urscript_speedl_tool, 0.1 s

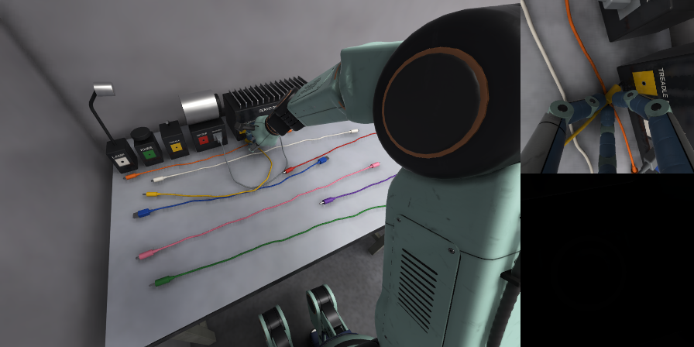R -26 443 542, -43 77 48, 40 -32 86, 9, tips 0 -11 147, 13 8 146, -9 6 147. Base. Camera 466, 0 75 67, 100 0 0

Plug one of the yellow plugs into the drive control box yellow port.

speedl(in_tool([0.000, 0.000, 0.000, 0.00, 0.00, 0.00]), a=5)
rq_move(255)
set_thumb([0.000, 0.000, 0.000])
set_index([0.000, 0.000, 0.000])
set_middle([0.000, 0.000, 0.000])
set_base([0.000, 0.000, 0.00])
